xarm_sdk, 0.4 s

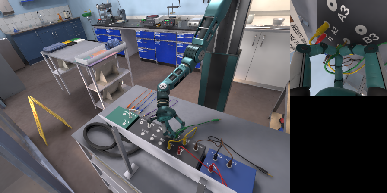R 637 19 905, 24 62 -74, -96 7 -26, 10, tips 0 -15 136, 10 6 135, -12 7 137. Base. Camera 1043 224 1503, -59 -54 -60, -59 79 -12
arm.set_servo_cartesian([637.4, 19.4, 905.3, -160.9, 38.2, -82.0])
arm.set_gripper_position(56)
arm.move_thumb(0.0, -14.6, 136.1)
arm.move_index(9.8, 5.7, 134.9)
arm.move_middle(-11.8, 6.8, 136.8)
base.move(0.0, 0.0, 0.0)

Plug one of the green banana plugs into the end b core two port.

arm.set_servo_cartesian([635.3, 13.6, 901.0, -162.5, 36.4, -83.0])
arm.set_gripper_position(40)
arm.move_thumb(0.0, -13.2, 134.7)
arm.move_index(9.4, 6.0, 135.0)
arm.move_middle(-10.8, 3.8, 134.8)
base.move(-0.1, 0.0, 0.0)
